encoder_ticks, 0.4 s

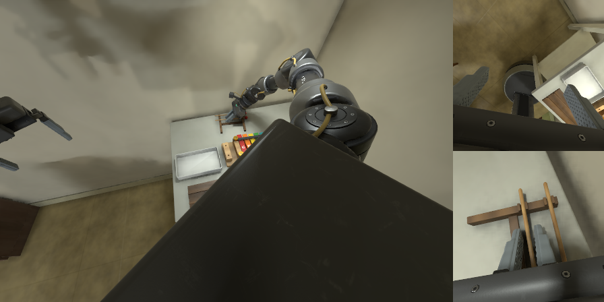R joints 68 65 -120 62 -4 36 -117, 528 -556 24, 43 48 -77, 74 -67 0, 18. L joints 116 6 -109 72 -84 30 153, 590 102 373, 0 0 -100, 0 -100 0, 110. Torso joints 791. Base. Head -49 57. Camera 96 -53 693, 36 -41 -84, -75 -66 0
2821,2784,681,2748,1997,2461,716,18,3372,2118,808,2864,1096,2387,3787,110,791,0,0,2048,1493,2700

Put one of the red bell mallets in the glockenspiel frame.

2821,2783,681,2747,1997,2463,716,7,3372,2118,808,2864,1096,2387,3787,110,791,0,0,2048,1495,2700
